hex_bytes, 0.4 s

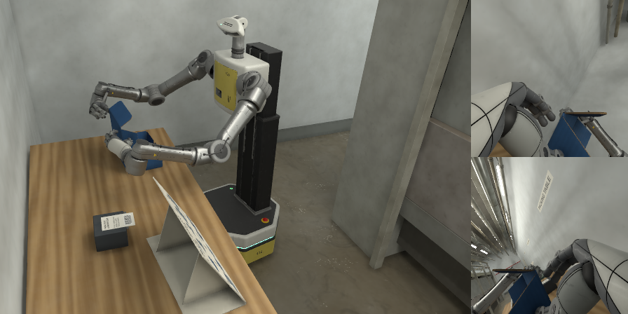R -580 808 1754, 79 20 -59, -49 -39 -78, 46, tips 13 19 134, 26 82 135, 7 81 135, -11 43 72. L -461 808 1533, -7 19 98, 92 38 -1, 45, tips 13 -19 134, 25 -81 136, 6 -81 135, -12 -82 132. Base. Camera 1009, 2 50 87, 100 -5 0

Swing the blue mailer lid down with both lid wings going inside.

8018318638008008009178008008008008008008008008008008008007FC7C685F800800800941800800800800800800800800800800800800800800800
